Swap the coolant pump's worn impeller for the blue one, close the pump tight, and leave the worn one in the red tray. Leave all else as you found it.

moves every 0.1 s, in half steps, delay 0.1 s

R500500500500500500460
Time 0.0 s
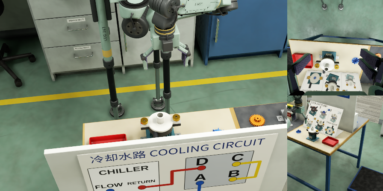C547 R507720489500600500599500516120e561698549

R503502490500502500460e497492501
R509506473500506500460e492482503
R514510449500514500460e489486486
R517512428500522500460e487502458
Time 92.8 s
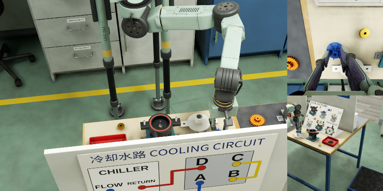C547 R552768456500600500400500491030e566715545

hold
hold
R500500500500500500477
hold
hold
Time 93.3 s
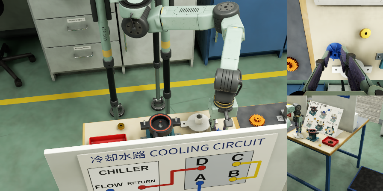C547 R552768456500600500400500491030e566715544

hold
hold
hold
hold
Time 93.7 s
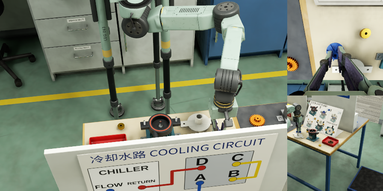C547 R552768456500600500400500491014e566715544

hold
hold
hold
R500492500
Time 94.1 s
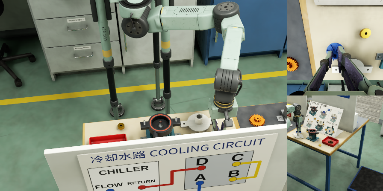C547 R552768456500600500400500491014e566715544

R497478501
R488456501500506500500
R473438500500514500500
R453428500500520500500
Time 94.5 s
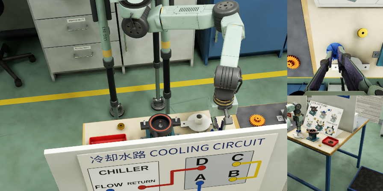C547 R551764456500600500400500493013e565713544

R436430500502522501500
R425430499502524501500
R424432496500524500500
R424436496500522500500
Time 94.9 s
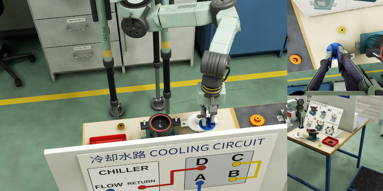C547 R539749456500600500400500508013e562706541

R429446499502520501500
R428460498502518501500
R414472498500520500500
R407484499500522500500
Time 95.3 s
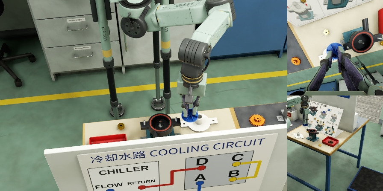C547 R524738455500600501403500523013e557700535

R409492500499520502500
R425504499499518502500
R449518500499514502500
R470528501502510501500
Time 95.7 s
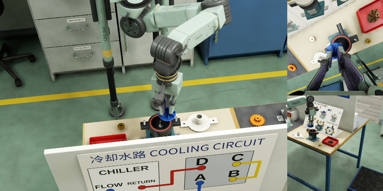C547 R505736455501600500407501537013e552697529

R486528502502506501500
R493520501
hold
hold
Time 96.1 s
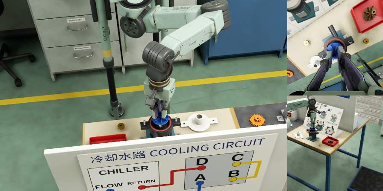C547 R501741455500600501409500541013e552700527

hold
R503506499500492500500
R503512499500486500500
R502516501
